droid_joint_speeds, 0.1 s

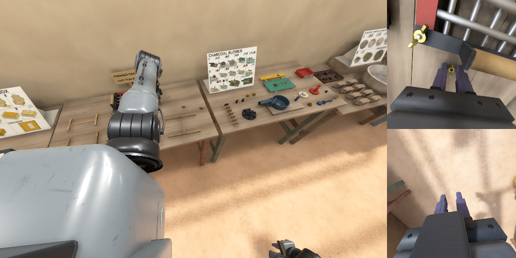R joints 59 10 -80 42 -68 -23 115, 554 -130 771, 0 -1 -100, 0 -100 1, 24. L joints -9 89 -108 50 32 34 126, -50 826 840, 0 0 -100, -28 96 0, 24. Torso joints 488. Base. Head 85 58. Camera 166 69 1607, 5 53 -85, 100 -9 0

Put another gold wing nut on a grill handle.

[0.00, 0.00, 0.00, 0.00, 0.00, 0.00, 0.00, 0.75, -0.02, -0.04, 0.00, -0.06, 0.02, 0.00, 0.03, 0.64, 0.000, 0.000, 0.000, 0.00, 0.00, 0.00]
